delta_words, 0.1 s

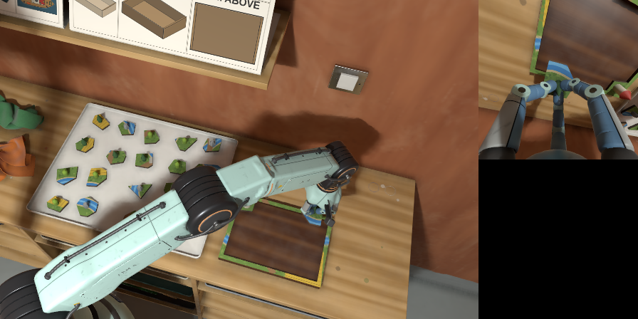R 256 1083 504, -1 100 0, -89 -1 46, 8, tips 0 -12 145, 10 6 145, -10 6 145. Base. Camera 1200, 4 85 52, 100 -4 0

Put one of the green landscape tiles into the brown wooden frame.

R right 17 away 2 ccw 1 tipright 1 open 1t500518488i476487482m524486482 B500500500
